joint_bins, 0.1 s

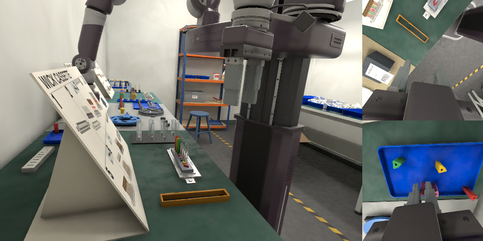R joints 28 70 23 71 0 16 -105, 423 -384 48, 0 0 -100, 97 -23 0, 13. L joints 1 1 59 117 -1 3 -85, 267 191 232, 0 0 -100, -100 -8 0, 50. Torso joints 893. Base. Camera 607 459 284, -58 -78 -24, -81 58 6

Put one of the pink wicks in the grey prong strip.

128 126 128 129 128 128 128 25 128 128 128 128 128 128 128 136 128 128 128 128
